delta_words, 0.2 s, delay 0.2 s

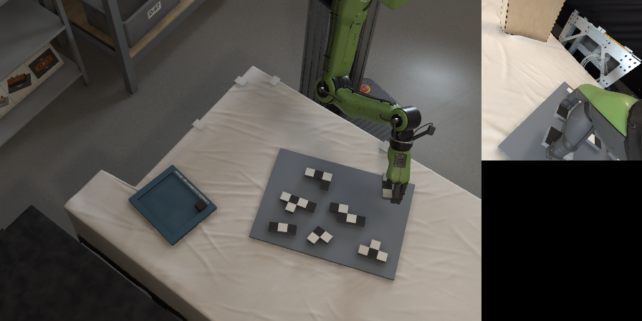R 438 1659 907, -1 100 -1, -13 -1 -99, 79, tips 15 0 125, 23 96 127, 6 94 125, -10 42 56. Base. Camera 1753, -1 86 52, 100 1 0

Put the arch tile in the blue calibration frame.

R down 1 near 1 close 15t500521500i500496501m500487499r500500500 B549497426
